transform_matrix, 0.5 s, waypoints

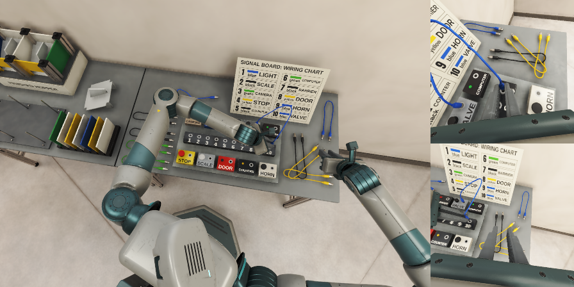R 614 -281 269, 52 24 -82, 42 -91 0, 24. L 617 -82 97, 40 -41 -82, -71 -70 0, 12. Base. Camera 150 -52 1157, 30 17 -94, 50 -87 0
right matrix: 0.741 0.420 0.525 0.614 0.342 -0.908 0.243 -0.281 0.578 -0.001 -0.816 0.269; gripper: 0.024
left matrix: 0.575 -0.712 0.404 0.617 -0.583 -0.703 -0.409 -0.082 0.575 -0.001 -0.818 0.097; gripper: 0.012
base: 0.000 0.000 0.000

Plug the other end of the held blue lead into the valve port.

left matrix: 0.575 -0.712 0.404 0.618 -0.582 -0.702 -0.409 -0.080 0.575 0.000 -0.818 0.088; gripper: 0.000
